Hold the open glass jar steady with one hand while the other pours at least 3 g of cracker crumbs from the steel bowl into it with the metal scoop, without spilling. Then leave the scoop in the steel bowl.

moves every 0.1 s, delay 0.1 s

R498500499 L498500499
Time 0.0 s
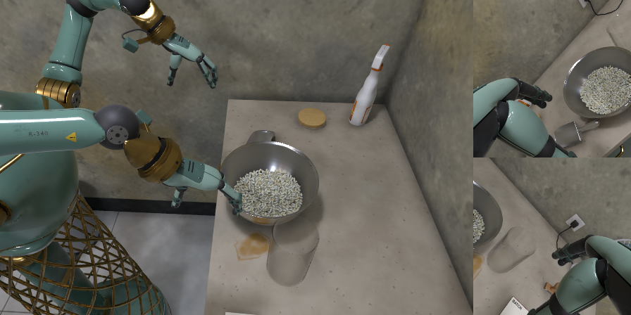C546 R485607328500600500600500495081t513490603i518589604m503590605e409558310 L471604411500600500400500505081t513510603i518411604m503411605e406573447

Rt500499500i500502500
Rt500493497i500508496m500505498
Rt499487492i500515491m500512493
Rt500483489i500518488m500518489
Rt499485489i500516488m500513490
Rt499491492i500508492m500511491
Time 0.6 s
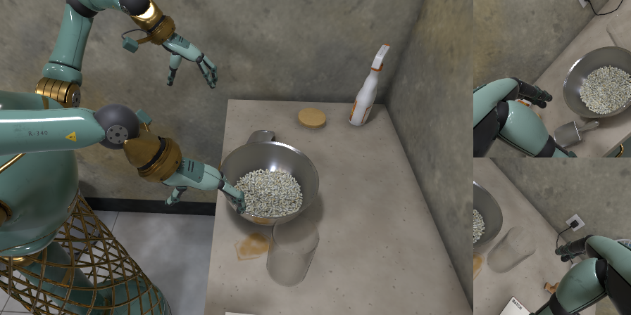C546 R485607328500600500600500495081t512478597i518600599m503600600e409558310 L471604411500600500400500505081t513510603i518411604m503411605e406573447

Ri500505495
hold
Rt502499499 Lt500499500i500501500m500501500
R499501498i500501499 L499500499t500491501i500509501m500509500
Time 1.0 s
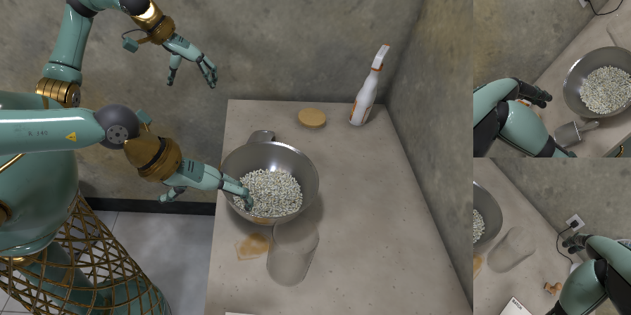C546 R485607328500600500600500495081t511470590i518609591m503610591e409558310 L471604411500600500400500505081t513510603i518411604m503411605e406573447

R500502498501500499500 L499501500t500489501i500513501m500512500
R500504498502501499500 L500503500500501499500t500485501i500514501m500512500e505506504
R500506497504502499500 L500506501500501498500t500488500i500512500m500512500e506509506
R501508497505502498500 L501508503501501498500t500488500i500510500m500512500e504510507
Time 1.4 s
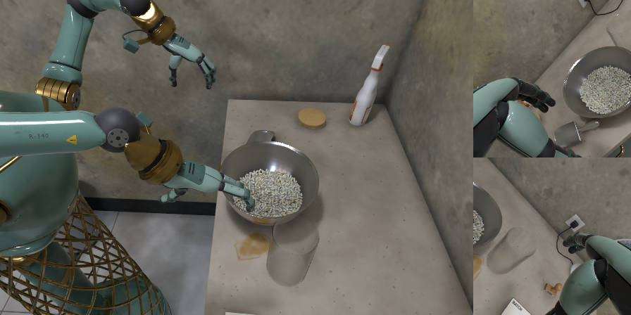C546 R485608328501600501600499495081t513469589i518610590m503611591e409558309 L472605411500600500400500506065t513500605i518423605m504421605e407574448

R502509497506503497500 L502510505501502497500t500495500i500503500m500503500e504511507
R503511497507504497500 L503512506500502496500t501482498i500511499m500507499e503514509
R503513496508504496500 L503514506500503496500t500496500i500503500m500502500e504518511
R504516495510504495500 L503516507501503496500t501485497i500511498m500507499e504521511
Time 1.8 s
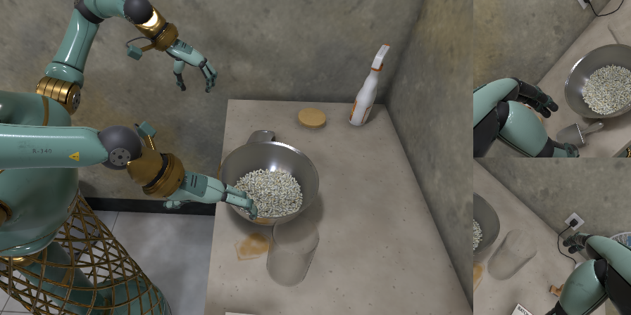C546 R487612327504599510599497490081t513469589i518610590m503611591e410558308 L473609414505600500400505508045t513488605i518432606m504430605e407580452

R505518495512505495500 L504517510501503495500t499506500i500497500m500501500e502523512
R507519495512506495500 L506519511501504494500e501525512
R507520494512506495500 L506520511501503494500e499523510
R506521494512506495500 L505520510501503495500t500504501e497520508
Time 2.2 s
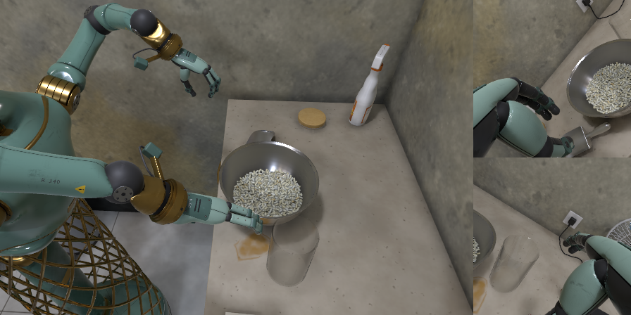C546 R491620326513596526598492481081t513469589i518610590m503611591e412559306 L476617418512599501402512513036t513484604i518436605m504434605e408590458

R505521494512506494500 L504520508501503495500
R505520494512505494500 L504520506501503495500
R506520494512505495500 L504520506501503495500
R507520494512506495500 L505520506501503495500
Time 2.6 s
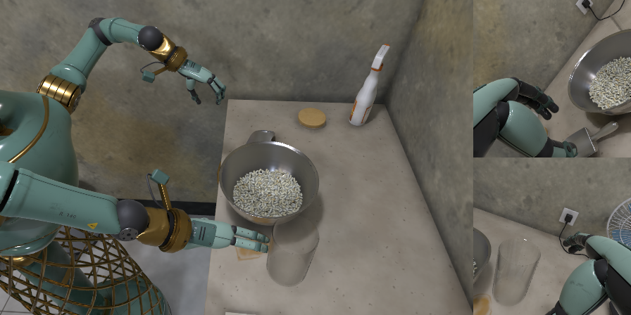C546 R494629325523588542595489471081t513469589i518610590m503611591e417562303 L479626423520598501404520518042t513488605i518434605m504434605e406599461

R507520495512506495500 L506521505500503495500
R506520495512506495500 L507521506500503495500
R506521495512506494500 L507522506501503495500
R506521495512506494500 L506523505501502496500
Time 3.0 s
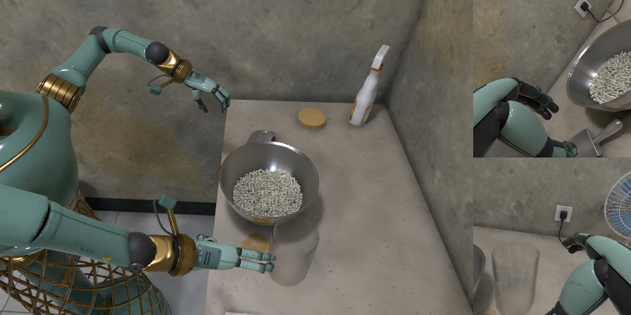C546 R498637323534577555591488461081t513469589i518610590m503611591e424569300 L483636426528596500406527523042t513488605i518434605m504434605e404605463

R506521495512506495500 L507522504501502496500
R506521496512505495500 L509521503500502496500
R505522496512505495500 L509521502500502496500
R505522496512506495500 L509521502501501496500
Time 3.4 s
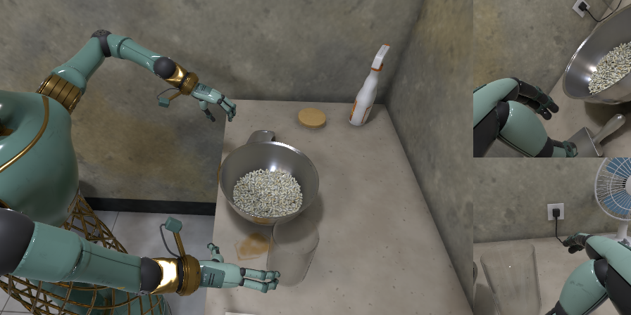C546 R502646322544562564586489451081t513469589i518610590m503611591e432580294 L487646428533594500409532526042t513488605i518434605m504434605e404607463

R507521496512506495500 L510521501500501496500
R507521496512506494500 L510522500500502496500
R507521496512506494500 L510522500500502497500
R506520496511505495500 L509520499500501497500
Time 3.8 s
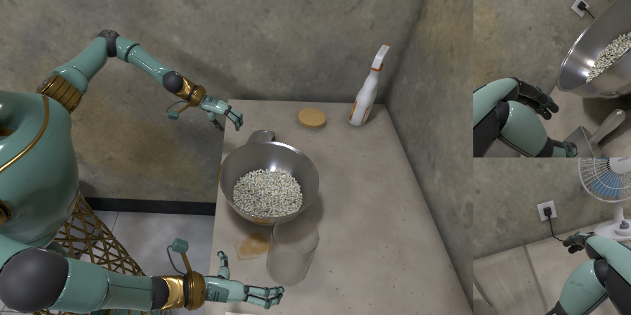C546 R506655321555546570581492442081t513469589i518610590m503611591e437594290 L493656429539592500412537529042t513488605i518434605m504434605e409607461

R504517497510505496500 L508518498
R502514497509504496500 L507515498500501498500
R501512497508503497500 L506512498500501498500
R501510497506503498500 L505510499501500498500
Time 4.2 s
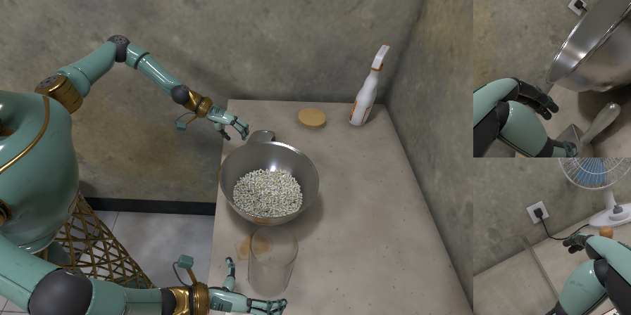C546 R509663320562531572576497435081t513469589i518610590m503611591e439606289 L497664428542591499413540530042t513488605i518434605m504434605e415610459

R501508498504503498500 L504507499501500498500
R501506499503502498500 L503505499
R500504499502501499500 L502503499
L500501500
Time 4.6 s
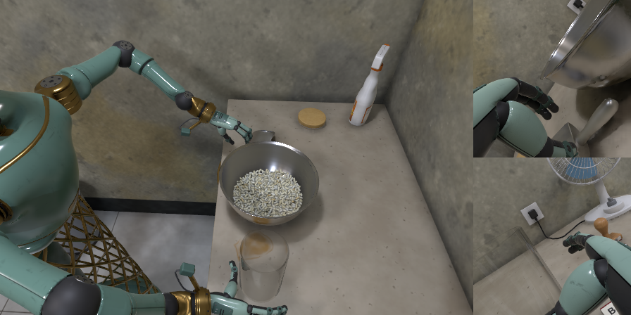C546 R510666319566523571573499432081t513469589i518610590m503611591e440613290 L500668428544590499414542530042t513488605i518434605m504434605e417613458

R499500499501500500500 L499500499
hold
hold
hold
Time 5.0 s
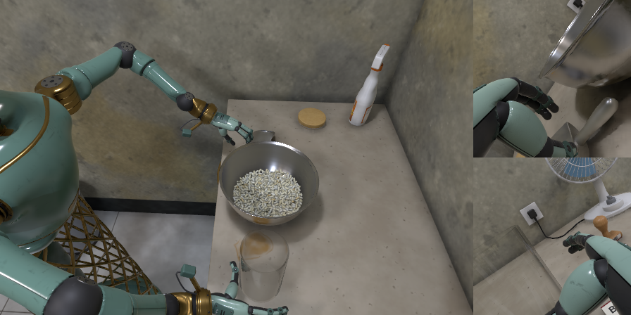C546 R511667319566522571573500432081t513469589i518610590m503611591e440613290 L501669428544590499414542530042t513488605i518434605m504434605e418613458

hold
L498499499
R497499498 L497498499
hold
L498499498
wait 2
